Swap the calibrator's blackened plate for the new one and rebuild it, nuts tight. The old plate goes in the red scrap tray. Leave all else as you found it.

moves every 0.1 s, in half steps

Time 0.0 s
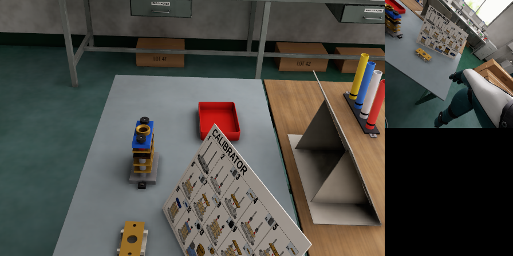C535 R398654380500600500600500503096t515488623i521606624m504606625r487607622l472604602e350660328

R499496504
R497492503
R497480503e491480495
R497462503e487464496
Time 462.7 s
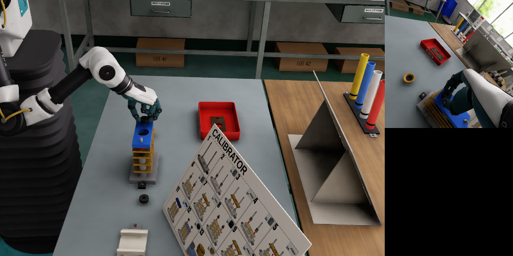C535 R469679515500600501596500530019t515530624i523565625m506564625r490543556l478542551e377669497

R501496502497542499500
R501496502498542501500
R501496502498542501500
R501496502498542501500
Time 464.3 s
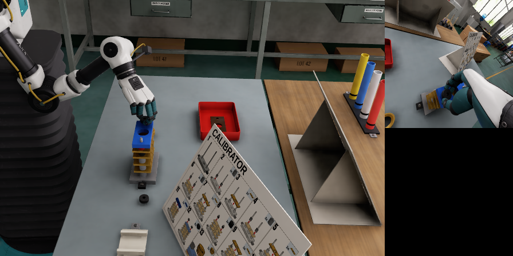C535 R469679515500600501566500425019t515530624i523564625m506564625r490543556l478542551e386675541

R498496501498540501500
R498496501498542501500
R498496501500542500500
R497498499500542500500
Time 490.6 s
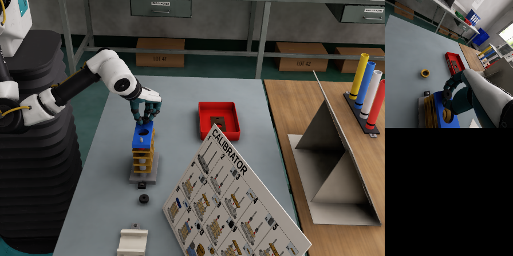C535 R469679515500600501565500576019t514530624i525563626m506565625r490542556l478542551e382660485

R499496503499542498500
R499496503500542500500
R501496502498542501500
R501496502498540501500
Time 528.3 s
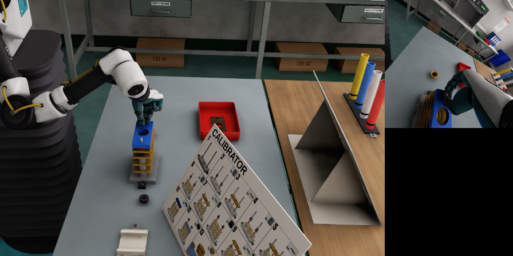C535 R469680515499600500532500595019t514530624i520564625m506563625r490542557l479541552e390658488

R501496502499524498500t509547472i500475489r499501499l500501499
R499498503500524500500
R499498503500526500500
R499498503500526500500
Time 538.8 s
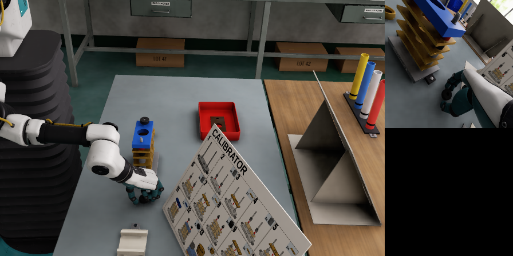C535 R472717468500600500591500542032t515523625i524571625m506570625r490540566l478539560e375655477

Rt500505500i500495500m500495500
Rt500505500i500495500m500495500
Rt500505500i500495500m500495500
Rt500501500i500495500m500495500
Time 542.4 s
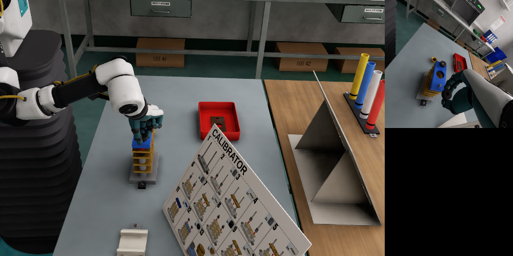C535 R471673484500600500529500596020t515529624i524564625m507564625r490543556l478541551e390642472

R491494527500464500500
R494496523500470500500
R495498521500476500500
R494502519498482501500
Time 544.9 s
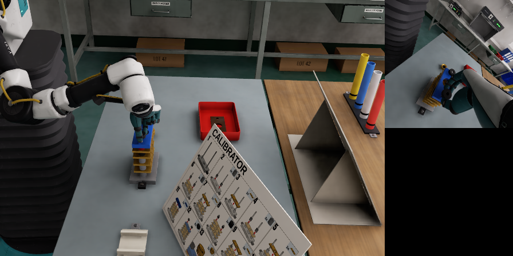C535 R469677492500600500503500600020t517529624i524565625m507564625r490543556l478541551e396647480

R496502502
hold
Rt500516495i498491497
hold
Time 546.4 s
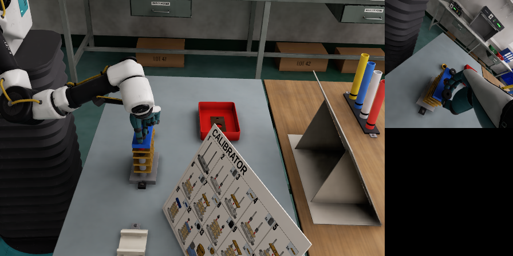C535 R469678492500600500503500600020t516529624i524564625m507564625r490543556l478541551e396647480

R496500502
R498502501
R499504503
hold
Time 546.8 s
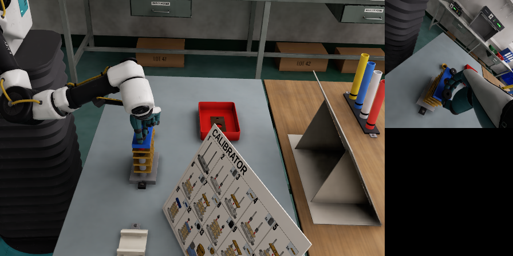C535 R469679492500600500503500600020t515529624i524564625m507564625r490543556l478541551e396648481

hold
hold
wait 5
R496496502500504500500t502519494i498490497m499492497
R496496502500510500500t503521493i498489497m499491497
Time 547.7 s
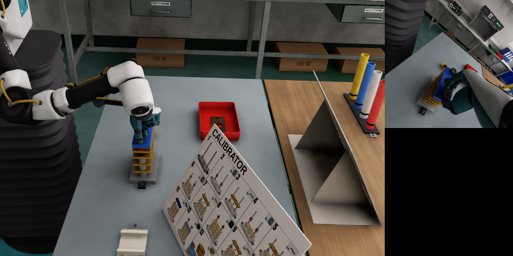C535 R469679492500600500503500600020t515529624i524564625m506564625r490543556l478541551e395648481

R496496502500520500500t503522492
R496498502499528498500m500490496
R496498502500534500500
R496498502500538500500
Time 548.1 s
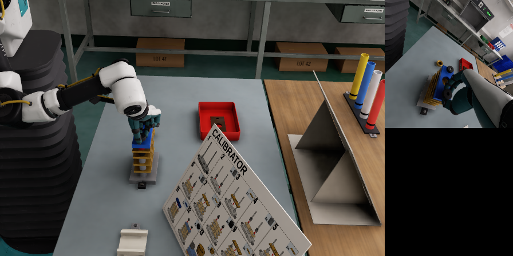C535 R469679492500600500523500597019t515530624i524564625m506564625r490543556l478541551e390647476

R496498502500542500500
R496498502500542500500
R496498502500540500500
R498498501500542500500
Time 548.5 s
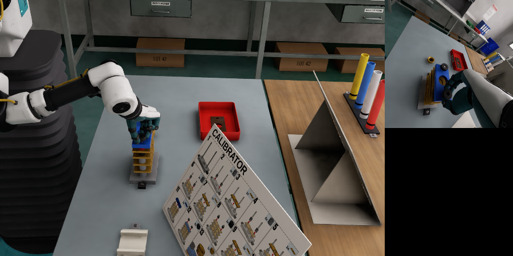C535 R469679492500600500546500589019t515530624i524564625m506564625r490543556l478541551e382645471

R498498501498542501500
R496498502498542501500
R496498502500540500500
R498498501500540500500
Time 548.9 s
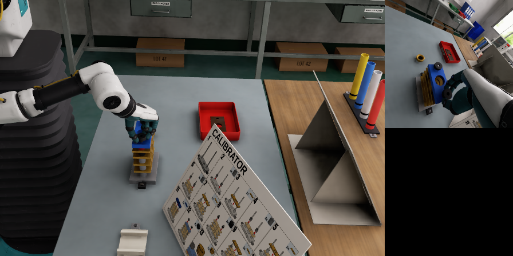C535 R469679492500600500571500570019t515530624i524564625m506564625r490543556l478541551e375642467

R498498501500542500500
R498498501499542498500
R498498501499540498500
R498498501500540500500
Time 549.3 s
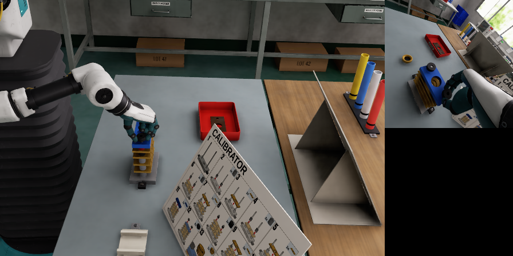C535 R469679492500600500588500548019t516530624i524565625m506564625r490543556l478541551e370641465

R499498503500542500500
R499498503498542501500
R498498501498542501500
R498498501500540500500t502520493i498488496
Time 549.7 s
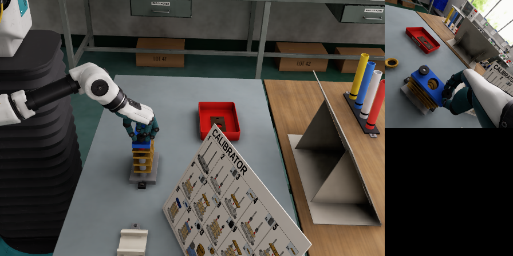C535 R469679492500600500597500525019t516530624i524565625m506564625r490543556l478541551e368646467

R498498501500540500500
R499498503498540501500
R499498503498542501500
R499498503500542500500
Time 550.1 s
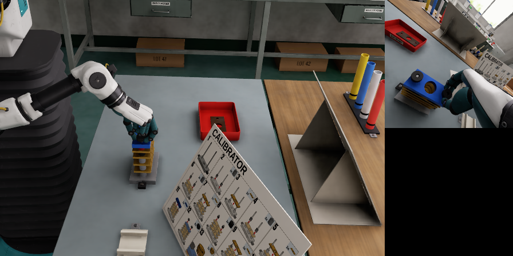C535 R468679492500600500600500494019t516530624i524565625m506564625r490543556l478541551e369655475

R499498503500540500500
R499498503498540501500
R498498501498540501500
R498498501498540501500
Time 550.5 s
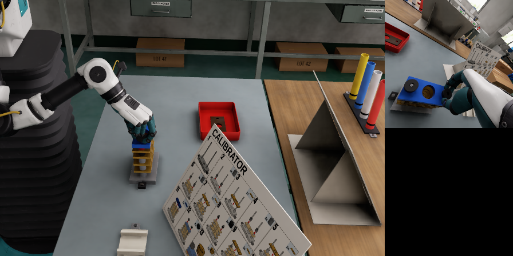C535 R468679492500600500596500471019t516530624i524565625m506564625r490543556l478541551e373664487

R498498501500542500500
R498498501500542500500
R498498501500540500500
R498498501498540501500
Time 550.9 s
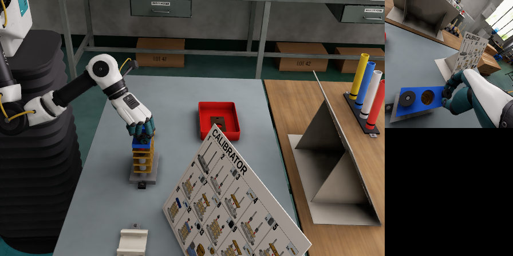C535 R468679492501600501582500443019t516530624i524565625m506563625r490543556l478541551e377670500

R498498501498540501500
R498496501498542501500
R498496501500542500500
R498498501500542500500
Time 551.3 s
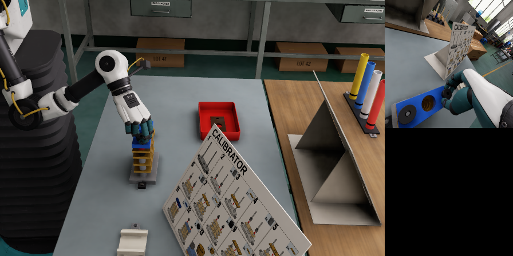C535 R468679492500600500563500422019t516530624i524564625m506563625r490543556l478541551e383673511

R498498501500540500500
R498496501498540501500
R498496501498540501500
R498496501500540500500
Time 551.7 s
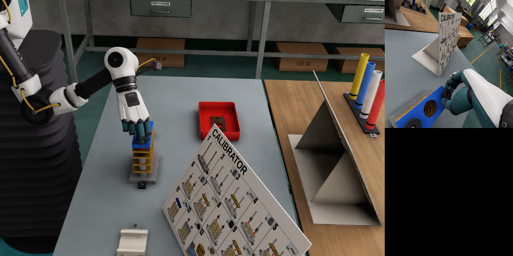C535 R468679492500600500539500408019t516529624i524564625m506563625r490543556l478541551e389673518

R498496501500538500500
R498496501500532500500
R498496501500524500500
R498496501500516500500
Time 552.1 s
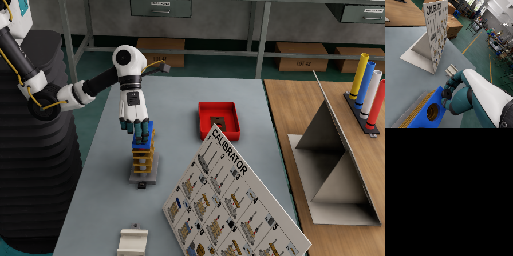C535 R468679492500600500520500402019t516529624i524564625m506563625r490543556l478541551e394671522

hold
Rt500521493m500492497
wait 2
R497496499500492500500t500511497i499494498m500496498
R497496499500482500500t501500500i500499500m500499500
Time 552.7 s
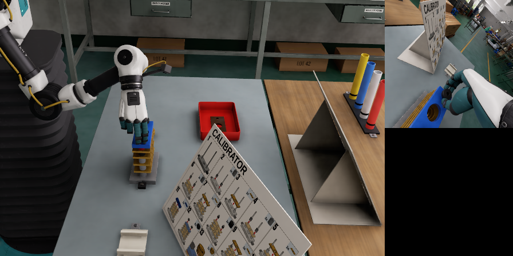C535 R468679492500600500519500402019t516529624i524564625m506563625r490543556l478541551e394671523

R497496499500466500500t500498500i500502500m500502500
R498498501500452500500t500497500i500505500m500505500
R498496501499438498500t498491500i500511500m500512500r500499502l500499501
R499496503499430498500t498491499i500509500r501496504l501497503
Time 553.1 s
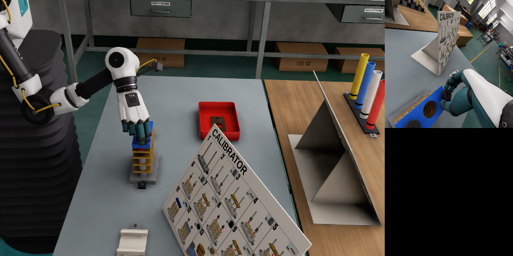C535 R468680492500600500546500411030t516524624i524569625m506568625r490543556l478541551e388673517

R497496504500428500500t498493500r500499505l501498505
R497496504502428499500t499498500r500499503
R499496503502426499500t500501500r500501505
R499496503502424499500l500501503
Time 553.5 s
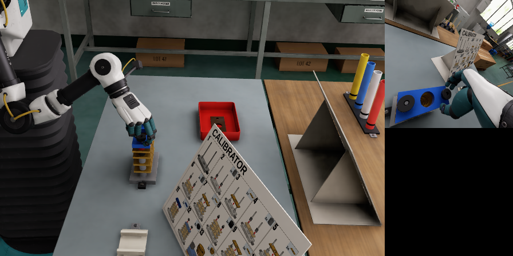C535 R468679492500600500582500443042t515518624i524575625m506575625r490541561l479539556e378671501

R497496504500426500500t500501500l500500504
R498496505502428499500r500500502l500500502
R500496504502426499500l500500501
R500496504502426499500r500499501l500500501
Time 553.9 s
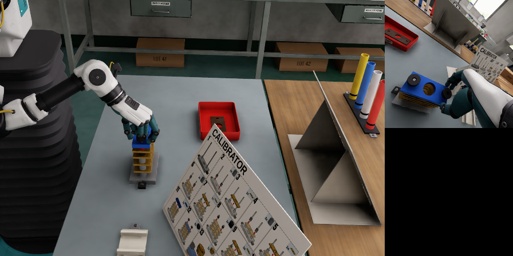C535 R468679492500600499599500490041t515518624i524575625m506575625r490541565l479539559e370658479

R499496503502428499500r500499501
R500498504502428499500
R501498502502428499500
R501496502502426499500
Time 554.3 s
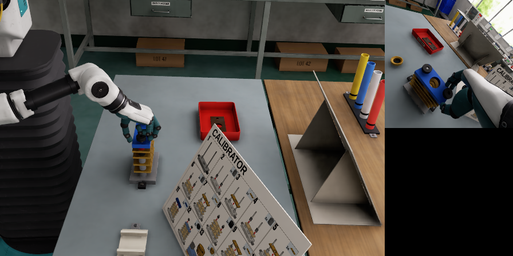C535 R468680492500600499592500538041t515519624i524575625m506575625r490540566l478539560e369643465

R503494501502428499500
R501496502502426499500
R502498504503426501500
R499496503500426500500
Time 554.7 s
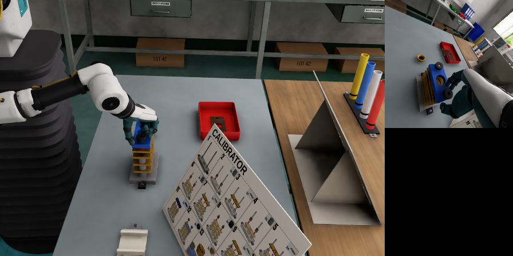C535 R468680492500600500563500577041t515519624i524575625m506575625r490540566l478539560e376642467

R500496504500428500500
R499496503500428500500
R500496504500434500500
R499496503500442500500
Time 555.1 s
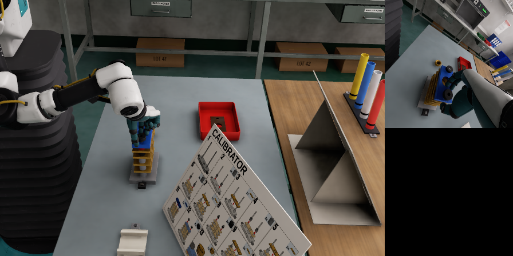C535 R468679492500600501521499598041t515519624i524575625m506575625r490540566l478539560e389647476

R499498503498458501500
R498496501498472501500
hold
hold
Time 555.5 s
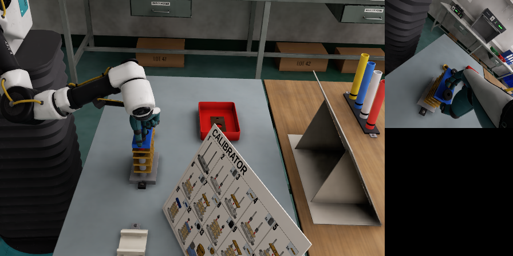C535 R468679492500600500500500600041t515519624i524575625m506575625r490540566l478539560e396648481

R497498504500500500500
hold
hold
R498496501
hold
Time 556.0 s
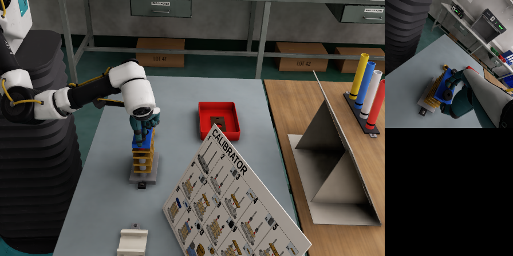C535 R468680492500600500499500600041t515519624i524575625m506575625r490540566l478539560e396648481

R497496499
hold
hold
hold
R499494503t500505500i500496500m500496500
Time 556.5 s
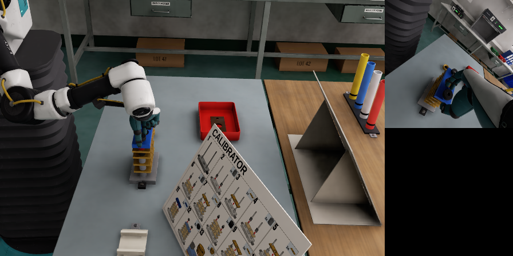C535 R468680492500600500499500600041t515519624i524575625m506575625r490540566l478539560e396648481

R499490503
Ri500496500m500496500
Rt500504500i500496500m500496500
R496496502500504500500i500496500m500496500
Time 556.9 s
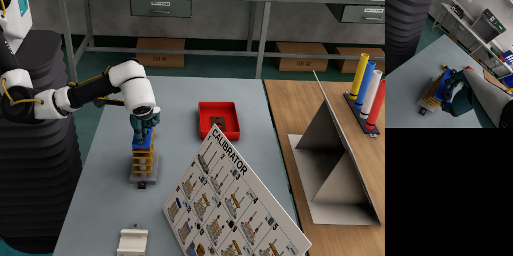C535 R469679492500600500499500600030t515524624i524569625m506569625r490540566l478539560e397647481

R496496502500510500500t500503500i500496500m500496500
R496496502500520500500t500504500i500496500m500496500
R498496501500528500500t500504500i500496500m500496500
R498496501500536500500t500504500i500496500m500498500
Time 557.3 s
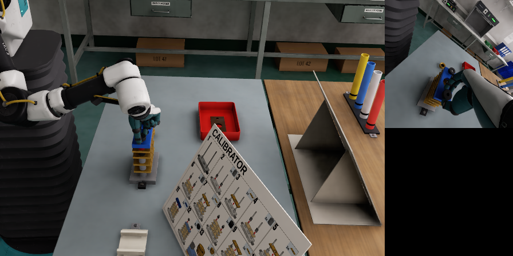C535 R468679492499600500514500599023t515528624i524565625m506566626r490540566l478539560e393647478

R498496501500538500500t500501500i499500500m500499500
R498496501499540498500t501511497i499496499m500494498r500500499l500500499
R500496500499542498500t502521493i498491497m500489495r500500497l501500497
R501498502500542500500t503527490i498487496m499485494
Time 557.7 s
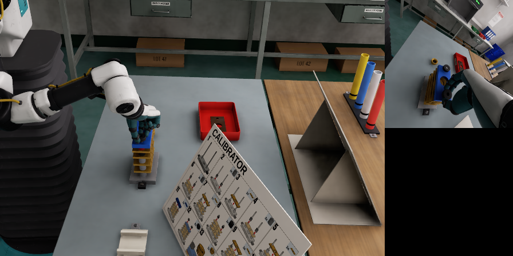C535 R468679492500600500540500591020t515530624i524564625m507566625r490540564l479539558e385645472

R501496502500542500500t503525491r500500497l501501497
R499496503499542498500t503525490i498486495m499485494r500500497l501500497
R499496503499542498500
R500496500500540500500r500500497l500500498
